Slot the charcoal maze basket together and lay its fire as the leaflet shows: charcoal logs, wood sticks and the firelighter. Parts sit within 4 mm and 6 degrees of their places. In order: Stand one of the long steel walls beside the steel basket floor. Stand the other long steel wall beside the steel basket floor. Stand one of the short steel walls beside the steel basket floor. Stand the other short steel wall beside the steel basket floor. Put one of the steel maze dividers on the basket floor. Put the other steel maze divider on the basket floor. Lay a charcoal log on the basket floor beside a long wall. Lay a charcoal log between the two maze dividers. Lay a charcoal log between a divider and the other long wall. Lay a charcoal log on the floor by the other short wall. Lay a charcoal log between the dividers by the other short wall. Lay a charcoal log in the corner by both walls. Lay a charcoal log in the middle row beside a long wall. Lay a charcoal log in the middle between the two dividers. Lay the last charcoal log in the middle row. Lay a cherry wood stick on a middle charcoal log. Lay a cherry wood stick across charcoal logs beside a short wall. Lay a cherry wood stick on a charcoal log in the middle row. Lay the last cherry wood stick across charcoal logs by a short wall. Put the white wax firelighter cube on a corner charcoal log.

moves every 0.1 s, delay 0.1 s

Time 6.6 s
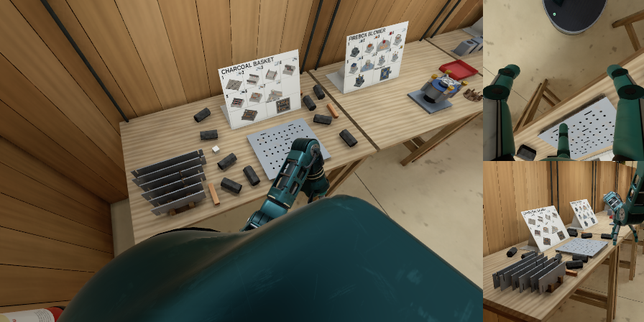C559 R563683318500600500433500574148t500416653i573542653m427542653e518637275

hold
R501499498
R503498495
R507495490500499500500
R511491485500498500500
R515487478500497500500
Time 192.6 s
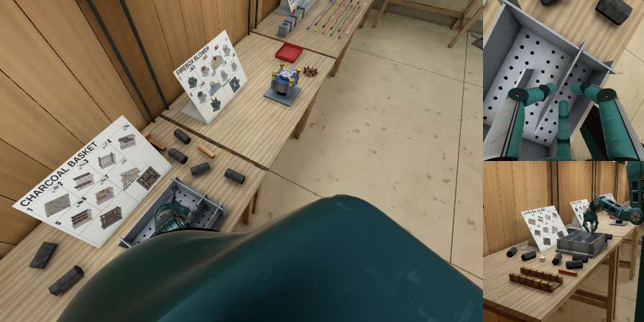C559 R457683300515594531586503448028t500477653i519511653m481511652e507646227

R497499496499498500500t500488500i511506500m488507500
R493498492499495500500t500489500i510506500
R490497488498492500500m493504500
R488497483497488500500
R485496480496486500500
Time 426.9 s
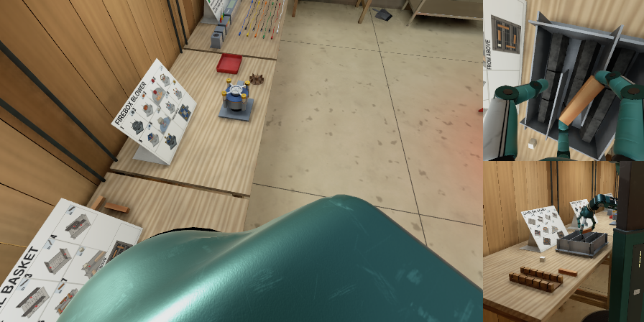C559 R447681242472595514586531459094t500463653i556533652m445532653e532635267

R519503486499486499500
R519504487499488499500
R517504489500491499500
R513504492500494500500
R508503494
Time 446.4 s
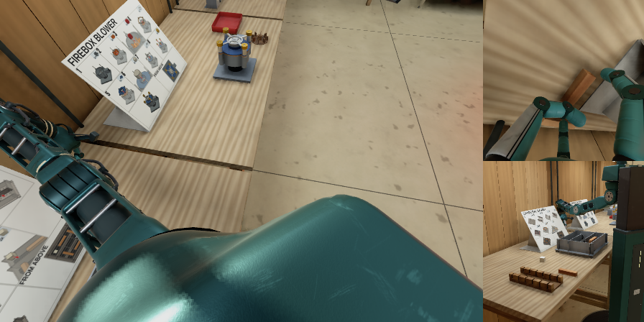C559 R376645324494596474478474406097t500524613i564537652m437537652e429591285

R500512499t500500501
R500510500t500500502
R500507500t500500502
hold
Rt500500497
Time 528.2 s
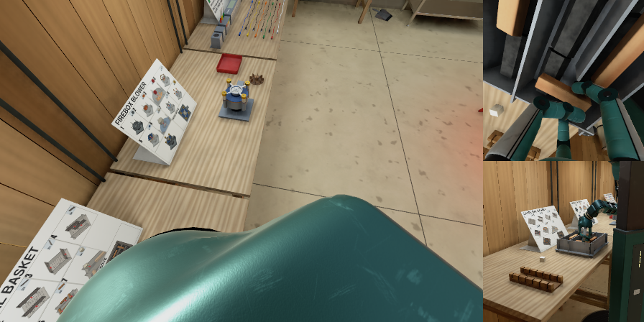C559 R451694210488599494597510477033t500525619i522513653m479512652e513642264

R500498500m498501502
R500496500
R500494500m500500501
R500491500
R500488500m501499499
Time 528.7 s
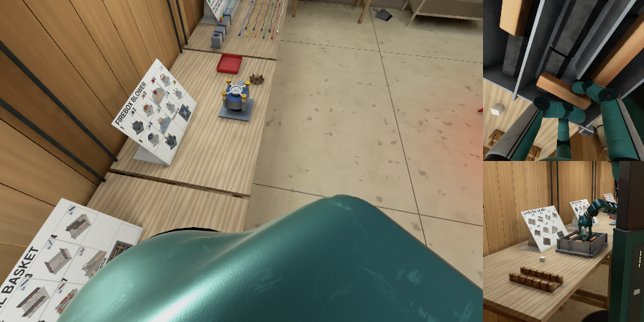C559 R451692210488599494597510476035t500525619i522513653m477513653e513642264

R500484500
R500481500
R500483500
R500488500
R500494500
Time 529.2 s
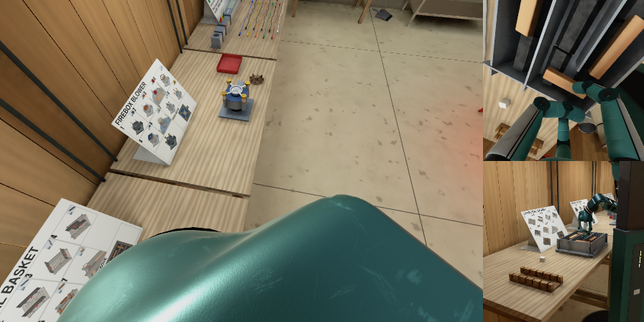C559 R451683210488599494597510477034t500525619i522513653m478513652e512643262

hold
hold
hold
Ri506504500m493504500
hold
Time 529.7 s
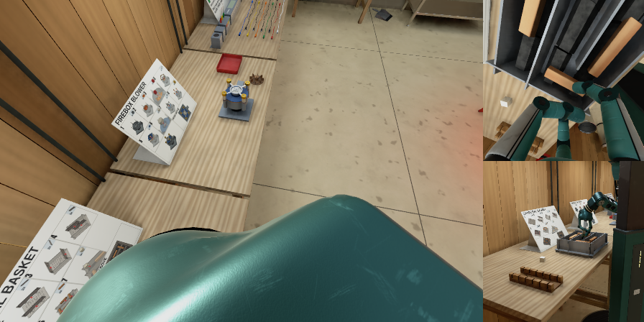C559 R451682210488599494597510477036t500525619i523513653m477513652e512643262

hold
hold
hold
hold
hold
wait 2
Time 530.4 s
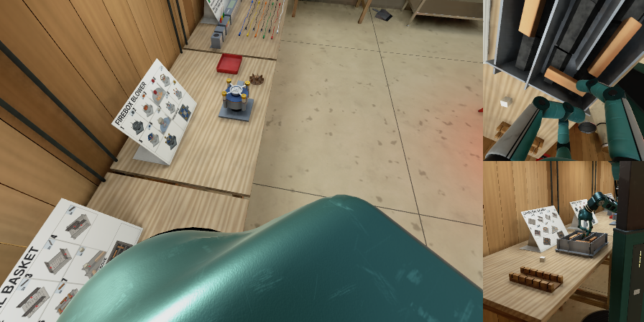C559 R451682210488599494597510477044t500525619i528516653m471517652e512643262

hold
R497500497
R493500493
R487499487500498499500
R482499481499497499500
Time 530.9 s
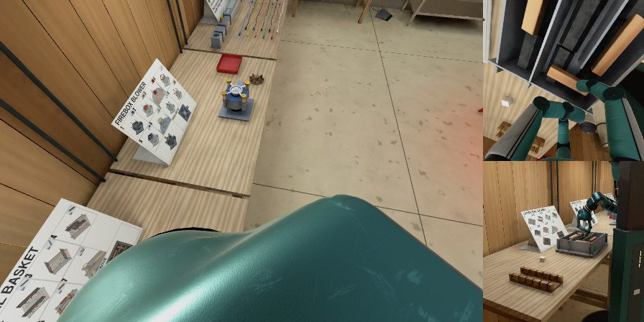C559 R448682208489599494597510477044t500525619i528516653m471517652e510644258

R475499475498496499500
R470499470498496499500
R467498467498496499500
R466498465498495499500
R466500465498495499500
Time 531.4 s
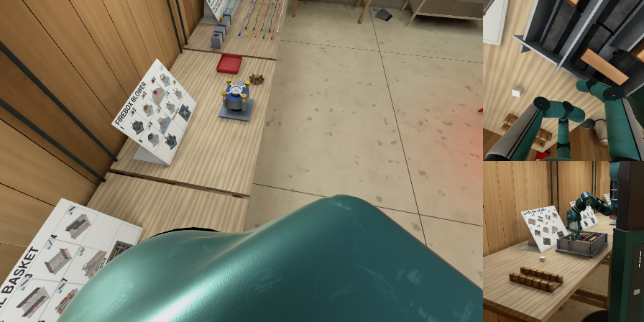C559 R433682192492599490599507485044t500525619i528516653m471517652e497648241

R466502466499495499500
R466506466499495499500
R467509467498495499500
R467513467498494500500
R467515468499494500500
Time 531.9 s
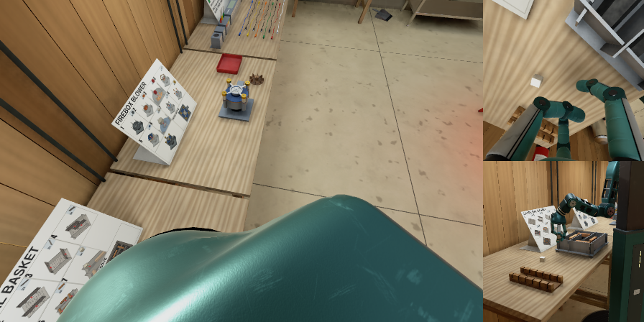C559 R415686174495599488600504494044t500525619i528516653m471517652e482645225

R468517469499495500500
R471518472499495500500
R476519476499496500500
R482519482
R489517489499499501500
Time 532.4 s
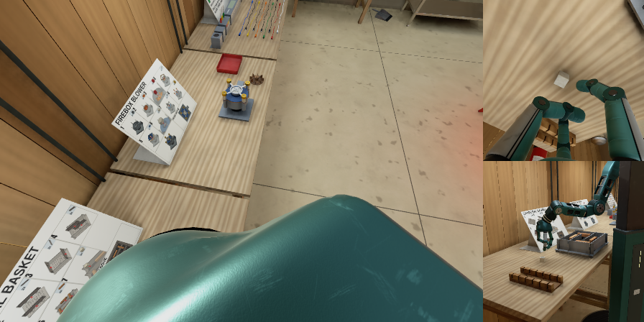C559 R401695161497599487600503502044t500525619i528516653m471517652e469639214

R495514494
R498510497
R499506498
hold
hold
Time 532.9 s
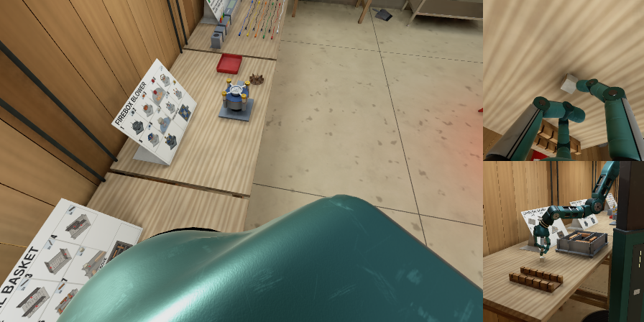C559 R399700159497599486600504502044t500525619i528516653m471517652e467638212

hold
R500501501500499500500
R500503500
R500506500500498500500
R500509499500497500500
R499510500500497500500
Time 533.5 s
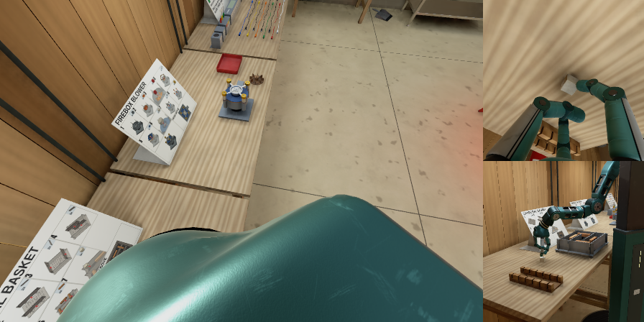C559 R399702159497599486600504505044t500525619i528516653m471517652e467638212

R499510500500497500500
R500510500
R500510501
R500507500
R500504500
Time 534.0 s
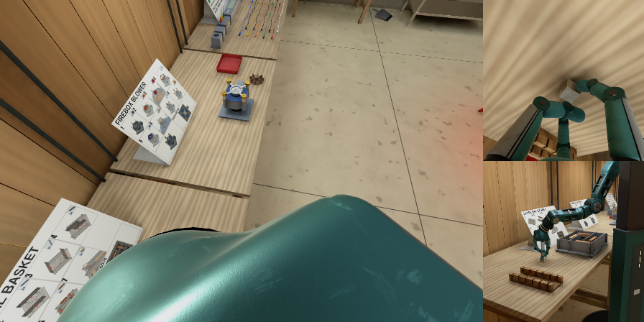C559 R399707159498599486600503508044t500525619i528516653m471517652e466638212

R500502500
hold
hold
hold
R500501500
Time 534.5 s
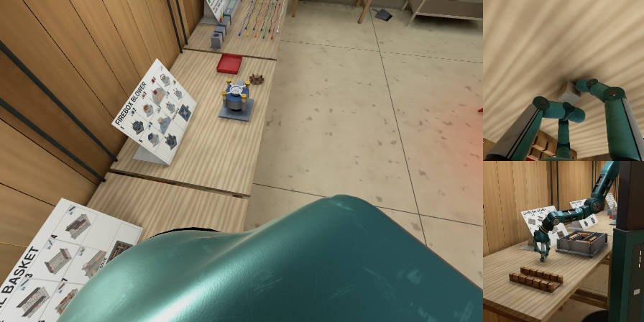C559 R399708159497599486600504508044t500525619i528516653m471517652e466638212

R500502500
hold
hold
R500500501
hold
Ri491495500m508495500
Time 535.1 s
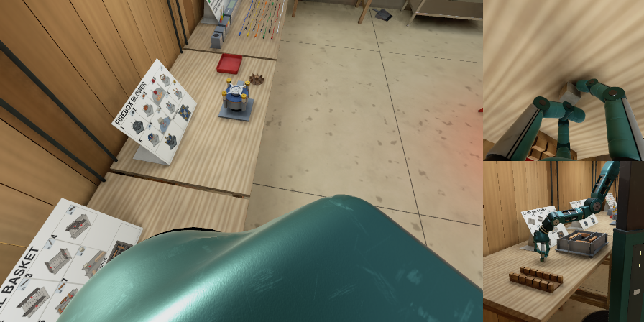C559 R399708159497599486600504508044t500525619i528516653m471517652e466638212

hold
Ri492495499m508495500
Rm505497500
Ri496498499m505497500
Ri495497499m508496499
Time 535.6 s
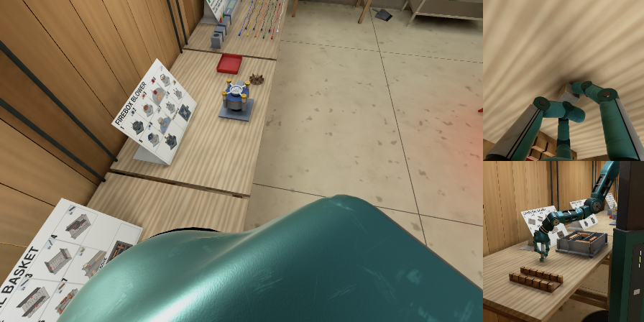C559 R399708159497599486600504508032t500525619i521512653m479512653e466638212

Ri493496498m510495498
Ri491495497m511494496
Ri489494496m511494495
Ri488493494m509495495
hold
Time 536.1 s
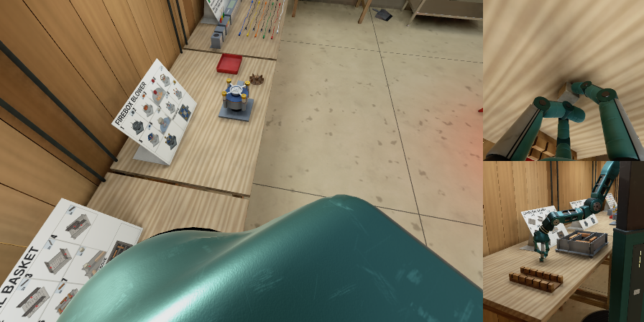C559 R399708159497599486600504508031t500525619i521512653m481511654e466638212

hold
hold
R500499499
R500497499
R500495500
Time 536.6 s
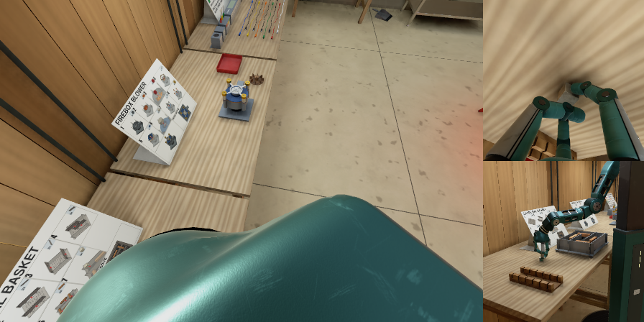C559 R399708159497599486600504508031t500525619i520511653m480512653e466638212

R500493501
R501491502
R501489502
R501490502
R500493502
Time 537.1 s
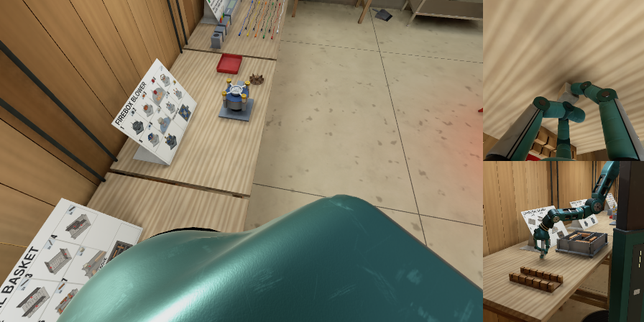C559 R399703159497599486600504508031t500525619i520511653m480512653e467639213

R500497501
R500499500
hold
hold
R500497501
R501494503
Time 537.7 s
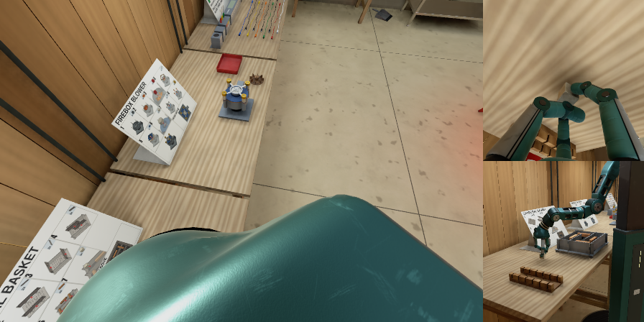C559 R399702160497599486600504508031t500525619i520511653m480512653e467639213

R503490506
R504486509
R505480513
R506475517
R508474521500501499500
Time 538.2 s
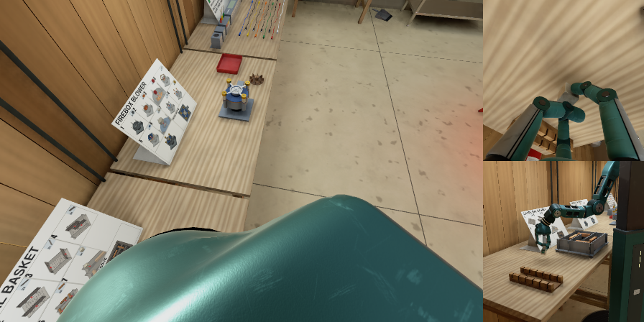C559 R401695164497599486600504508031t500525619i520511653m480512653e471641218

R509476525500502499500
R510481530500504499500
R512486533500505500500
R514491536500506500500
R515494538500507500500
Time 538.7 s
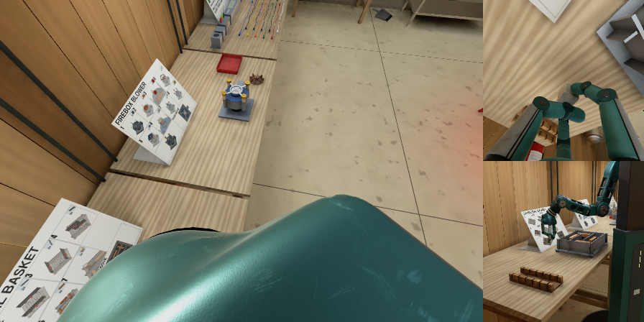C559 R407684179496599485600504502031t500525619i520511653m480512653e479645227

R516496538501507500500
R516497538501507499500
R515496538501508499500
R515495537500508500500
R515496536500507500500
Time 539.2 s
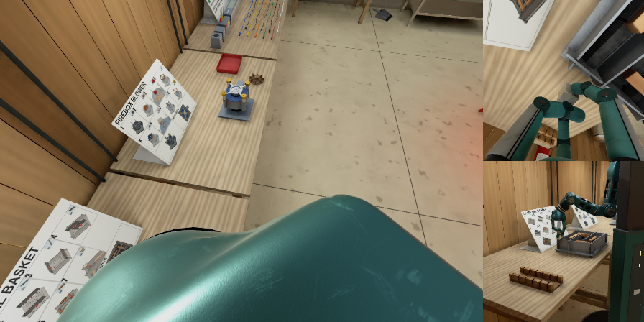C559 R415682199495599486599503488031t500525619i519511653m480512653e491648236

R514497535501506500500
R511499530501505500500
R509501524
R506502517501502500500
R503503511
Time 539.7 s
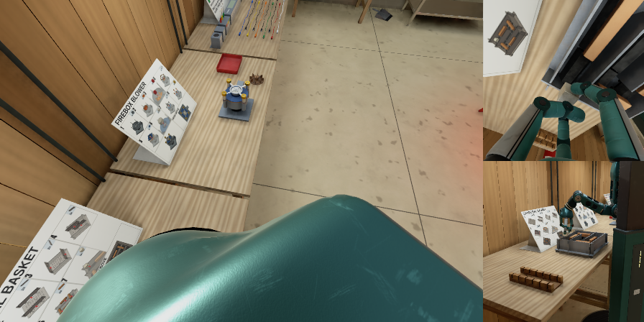C559 R421681215493599487598504480031t500525619i519511653m480512653e500648241

R501503507
R500502504
hold
hold
hold
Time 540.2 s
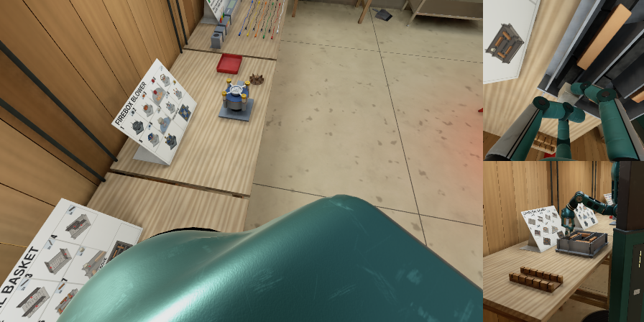C559 R421682217493599487598504479031t500525619i519511653m480512653e502648241

hold
R500502500
R500504499500501500500
R499507498
R499509497500502499500
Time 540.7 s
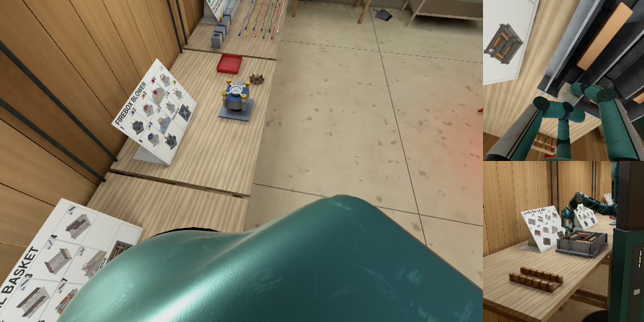C559 R421684217493599488597504478031t500525619i519511653m480512653e502648241

R499511497
R500512498
R500513500
R500512500
R500509500
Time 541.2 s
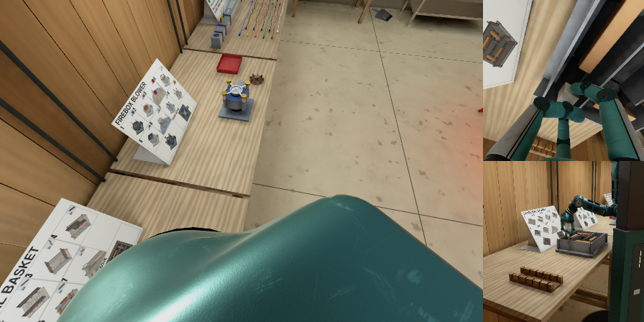C559 R421690216494599488597503477031t500525619i519511653m480512653e502647242

R501505500
hold
hold
hold
R500500500
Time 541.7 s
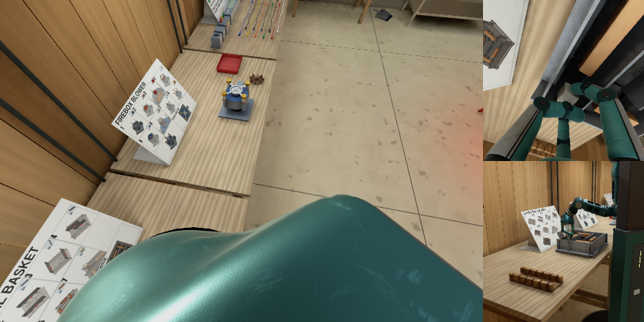C559 R421691216494599488597503477031t500525619i519511653m480512653e503647242

hold
R499501500
R499502500
R500503499
R500503499
R500503500
hold
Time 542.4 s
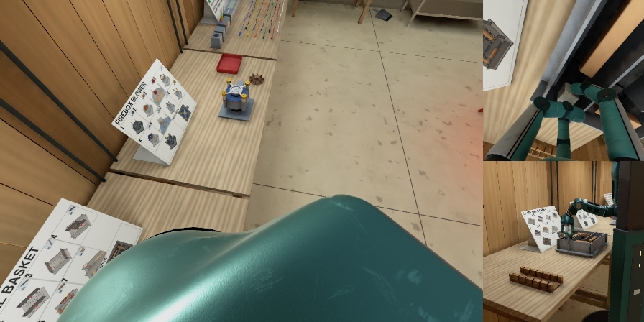C559 R421693216494599488597503477031t500525619i519511653m480512653e503647242

R500501500
hold
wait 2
Ri503502500m497502498
Ri505503500m494503498
Ri505503500m494503498
